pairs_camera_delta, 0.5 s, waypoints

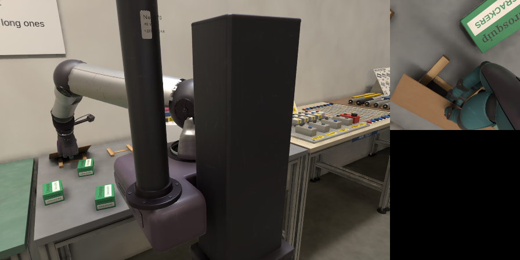R -561 92 1106, -48 25 84, 30 95 -12, 0, tips 15 36 125, 24 51 126, 6 51 125, -10 40 66, -22 39 59. Base. Camera 1275, -3 -96 -29

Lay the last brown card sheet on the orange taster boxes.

position x=+1 y=-10 z=-5 rotation rx=+0.8 ry=-0.3 rz=+0.8 grip=-1 thumb thumb_x=+2 thumb_y=+17 thumb_z=-6 index index_x=-2 index_y=-9 index_z=-3 middle middle_x=-1 middle_y=-8 middle_z=-4 ring ring_x=+0 ring_y=+0 ring_z=-5 little little_x=+1 little_y=+1 little_z=-4 | base forward=+0 left=+0 turn_left=+0.0
